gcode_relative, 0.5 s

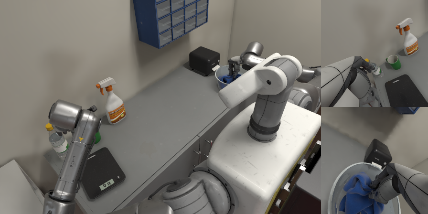R 498 -645 79, 0 0 -100, 94 -34 0, 3, tips 16 38 135, 27 55 136, 7 57 136, -11 51 131. L 606 288 255, 0 0 -100, -100 0 0, 104, tips 9 10 133, 25 -112 135, 7 -113 135, -11 -113 131. Camera -75 425 917, 56 -48 -67, -70 -71 -8

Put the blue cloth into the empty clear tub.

T1 G91 G1 X0.4 Y1.8 Z-14.9 A0.0 B0.0 C0.0 S0.0
T2 G91 G1 X-0.2 Y0.3 Z0.0
